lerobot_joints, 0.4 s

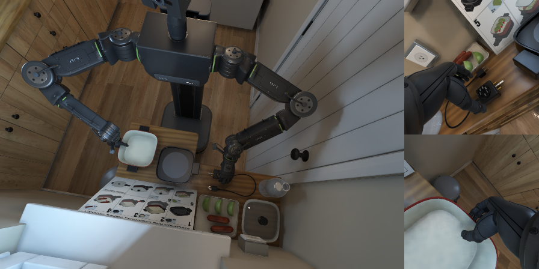R joints 94 58 -128 119 68 -67 154, 396 -250 29, -3 46 -89, 6 -88 -47, 30, tips 13 17 104, 18 60 105, 3 60 105, -10 60 102, -23 62 92. L joints 94 69 -123 125 33 -52 81, 462 268 80, 0 0 -100, -100 0 0, 66, tips 13 0 105, 18 -78 105, 3 -79 105, -10 -79 102, -24 -79 90. Torso joints 763. Base. Camera 581 132 1007, -30 1 -95, -15 99 6
{"right_j1.pos": 93.6, "right_j2.pos": 58.2, "right_j3.pos": -127.6, "right_j4.pos": 119.3, "right_j5.pos": 68.2, "right_j6.pos": -67.5, "right_j7.pos": 153.7, "right_grip.pos": 37, "right_thumb_x.pos": 12.9, "right_thumb_y.pos": 17.2, "right_thumb_z.pos": 104.3, "right_index_x.pos": 17.6, "right_index_y.pos": 59.7, "right_index_z.pos": 105.3, "right_middle_x.pos": 3.5, "right_middle_y.pos": 60.0, "right_middle_z.pos": 105.3, "right_ring_x.pos": -10.3, "right_ring_y.pos": 60.4, "right_ring_z.pos": 102.3, "right_little_x.pos": -22.8, "right_little_y.pos": 61.8, "right_little_z.pos": 91.8, "left_j1.pos": 93.6, "left_j2.pos": 69.3, "left_j3.pos": -122.7, "left_j4.pos": 124.5, "left_j5.pos": 32.6, "left_j6.pos": -51.9, "left_j7.pos": 80.5, "left_grip.pos": 82, "left_thumb_x.pos": 12.6, "left_thumb_y.pos": 0.1, "left_thumb_z.pos": 104.7, "left_index_x.pos": 17.7, "left_index_y.pos": -78.5, "left_index_z.pos": 105.3, "left_middle_x.pos": 3.4, "left_middle_y.pos": -78.9, "left_middle_z.pos": 105.2, "left_ring_x.pos": -10.4, "left_ring_y.pos": -79.2, "left_ring_z.pos": 102.1, "left_little_x.pos": -23.6, "left_little_y.pos": -79.4, "left_little_z.pos": 90.1, "t1.pos": 763.4, "forward.pos": 0.0, "left.pos": 0.0, "turn_left.pos": 0.0}

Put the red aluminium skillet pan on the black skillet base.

{"right_j1.pos": 93.6, "right_j2.pos": 58.2, "right_j3.pos": -127.6, "right_j4.pos": 119.3, "right_j5.pos": 68.3, "right_j6.pos": -67.5, "right_j7.pos": 153.7, "right_grip.pos": 22, "right_thumb_x.pos": 12.9, "right_thumb_y.pos": 22.5, "right_thumb_z.pos": 104.3, "right_index_x.pos": 17.6, "right_index_y.pos": 51.8, "right_index_z.pos": 105.3, "right_middle_x.pos": 3.5, "right_middle_y.pos": 52.1, "right_middle_z.pos": 105.4, "right_ring_x.pos": -10.3, "right_ring_y.pos": 52.5, "right_ring_z.pos": 102.3, "right_little_x.pos": -22.9, "right_little_y.pos": 53.9, "right_little_z.pos": 91.8, "left_j1.pos": 93.6, "left_j2.pos": 69.3, "left_j3.pos": -122.7, "left_j4.pos": 124.5, "left_j5.pos": 32.6, "left_j6.pos": -51.9, "left_j7.pos": 80.5, "left_grip.pos": 83, "left_thumb_x.pos": 12.8, "left_thumb_y.pos": 0.4, "left_thumb_z.pos": 104.7, "left_index_x.pos": 17.7, "left_index_y.pos": -78.8, "left_index_z.pos": 105.3, "left_middle_x.pos": 3.4, "left_middle_y.pos": -79.0, "left_middle_z.pos": 105.2, "left_ring_x.pos": -10.5, "left_ring_y.pos": -78.9, "left_ring_z.pos": 102.2, "left_little_x.pos": -23.6, "left_little_y.pos": -79.6, "left_little_z.pos": 90.4, "t1.pos": 763.4, "forward.pos": 0.2, "left.pos": 0.0, "turn_left.pos": 0.0}
